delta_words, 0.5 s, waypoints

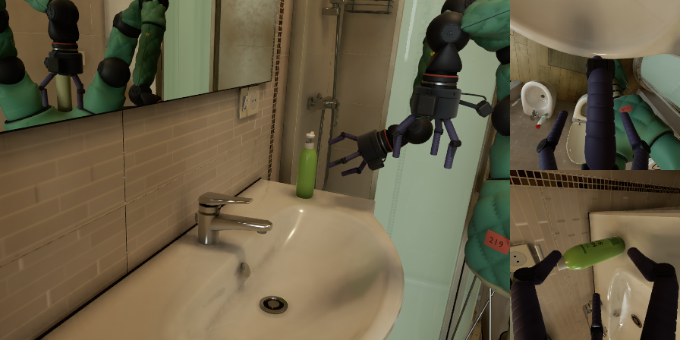R 245 328 1189, -79 50 34, 60 75 28, 102. L 357 216 834, 0 100 0, -38 0 92, 102. Camera 1327, 2 30 96, 100 -6 0

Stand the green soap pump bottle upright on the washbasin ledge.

R right 47 up 29 near 19 tipaway 0 close 1 L right 0 tipaway 0
